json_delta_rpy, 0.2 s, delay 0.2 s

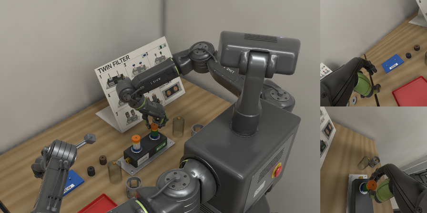R 461 -132 944, 0 0 -100, -54 -84 0, 25, tips 14 26 124, 24 66 125, 7 67 125, -10 43 56, -22 42 51. L 444 317 1023, 1 0 -100, -100 1 -1, 35, tips 15 -22 124, 24 -72 125, 7 -72 126, -10 -40 66, -21 -39 60. Base. Camera -261 610 1862, 53 -57 -62, -73 -68 1

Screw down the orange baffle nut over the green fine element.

{"right": {"position": {"x": -0.3, "y": 0.2, "z": 0.4}, "rotation": {"roll": 0.1, "pitch": 0.1, "yaw": -23.3}, "grip": 0.11, "index": {"index_x": -0.6, "index_y": 0.9, "index_z": 0.1}}}
